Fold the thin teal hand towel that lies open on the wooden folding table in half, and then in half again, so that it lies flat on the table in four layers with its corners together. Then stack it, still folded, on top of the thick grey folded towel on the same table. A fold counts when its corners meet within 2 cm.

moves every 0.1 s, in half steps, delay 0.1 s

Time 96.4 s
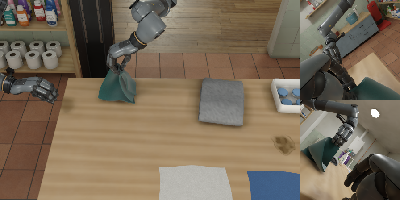C546 R408723468565575492575434491022t516528624i525566625m506566625r486566621e343672551 L470703488490599499599510508001t516463623i524445625m506445625r487452621e513679571

hold
hold
R513498504507500501500t500499500i500501500r500501500
R526498508513500504500t500498500i500502500m500502500r500502500
R534498511517500506500e499494499
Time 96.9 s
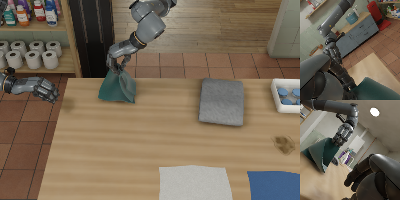C546 R410723469565576495575435489023t516527624i525566625m506566625r486567621e343672551 L470703488490599499599510508001t516463623i524445625m506445625r487452621e513679571

R535498512518502507500t500498500i500502500r500502500
R537498511520502506500t500498500i500502500m500502500r500502500
R537498511521502504500
R537498511521502504500t501498500i500502500m500502500r500502500
R535500512521502504500
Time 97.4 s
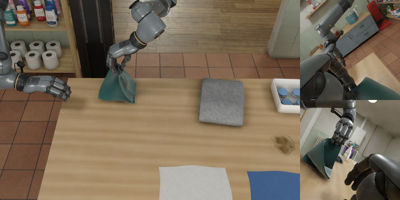C546 R419722473560579509578443476028t516524624i526569625m506570625r485569621e344671550 L470703488490599499599510508001t516463623i524445625m506445625r487452621e513679571

R538498512521502504500t500497500i500502500m500502500r500502500
R537498511520504503500t500498500
R537498511521504501500t500497500i500502500m500502500r500502500
R535500512523504500500
R535500512523504500500t500498500i500502500m500502500r500503500
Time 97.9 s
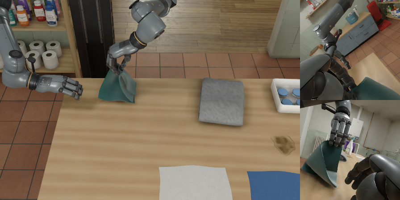C546 R430722477559578523579451463034t517521624i526572625m506572625r485572621e347670548 L470703488490599499599510508001t516463623i524445625m506445625r487452621e513679571

R535500512523506500500i500502500m500502500
R537500511524506498500t500498500i500503500m500503500r500503500e516494493
R535500512523506497500i500502500m500502500r500501500
R535500512523506497500t500497500i500502500m500502500r500502500
R533502512520506497500
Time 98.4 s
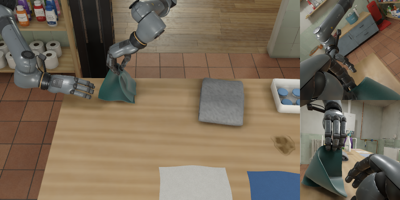C546 R440722481561570537576461449040t517519624i526575625m506576625r485575621e352670547 L470703488490599499599510508001t516463623i524445625m506445625r487452621e513678571

R531508511514504497500i500501500m500501500
R531514511510502499500
R531518508504502499500
R528520508
R526520508500500500500
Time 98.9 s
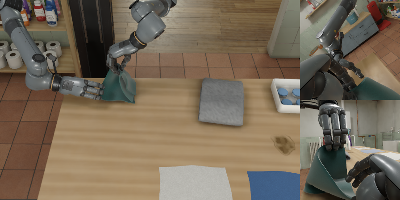C546 R448725484563565542574465443043t517517624i526576625m506577625r485577621e358671547 L470703488490599499599510508001t516463623i524445625m506445625r487452621e513678571

R521518507
R513510504
R504504501
hold
hold
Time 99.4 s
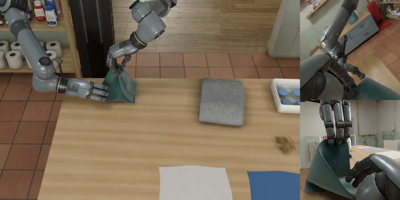C546 R452728485563565542574465443043t517517624i526576625m506577625r485577621e364672547 L470703488490599499599510508001t516463623i524445625m506445625r487452621e513678571

R503500500t500503500i500498500m500497500r500497500
R507500501t500506499i500497499m500498499r501493500
Rt500503500i500497500m500497500r500497500
Rt500504500i500495500m500495500r500494500
Rt500503500r501494500
Rt500504500i500495500m500495500
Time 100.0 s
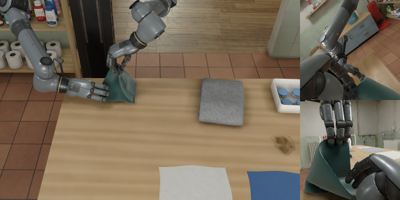C546 R453728485563565542574465443035t517521623i526573625m506573625r485571621e364671547 L470703488490599499599510508001t516463623i524445625m506445625r487452621e513678571

Rt500504500i500495500m500495500r501494499
Rt500504500i500495500m500495500r501494499
Rt500504500i500495500m500495500r501494500
Rt500504500i500495500m500495500r500495500
Rt500504500i500495500m500495500r500495500
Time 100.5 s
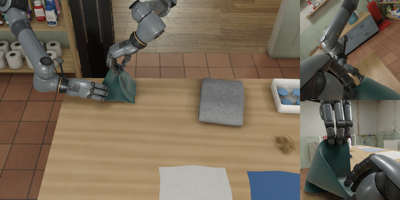C546 R453728485563565542574465443021t517527623i525565625m506565625r486561621e364672547 L470703488490599499599510508001t516463623i524445625m506445625r487452621e513678571

Rt500504500i499495500m500494500r500495500
Rt500504500i499495500m500494500r500495500
Rt500505500i499494500m500494500r500495500
Rt500505500i499494500m500494500r500494500
Rt500505500i499494500m500494500r501494500
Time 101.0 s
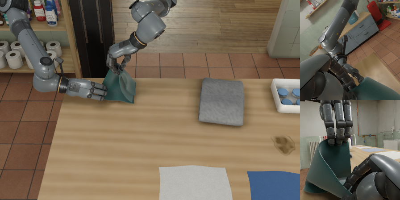C546 R453728485563565542574465443007t517533624i524557625m506556625r487554621e364672547 L470703488490599499599510508001t516463623i524445625m506445625r487452621e513678571

Rt500506500i499493499m500493499
Ri499493498m500493498
Rt502516496i499490497m500494497r500498499
Rt503527490i499484494m500490495
Rt504535485i498479491m500487493
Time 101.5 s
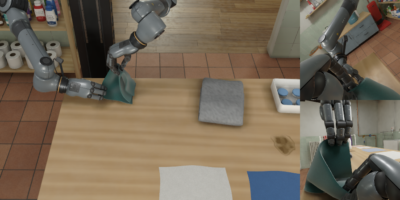C546 R453728485563565542574465443003t516533625i524553626m506553626r487548621e364671547 L470703488490599499599510508001t516463623i524445625m506445625r487452621e513678571

hold
hold
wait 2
R500484497493502504500 L503492497501494504500
R501466496484502507500 L507486493501488507500
R500456497479502510500e445490499 L511482491501484510500
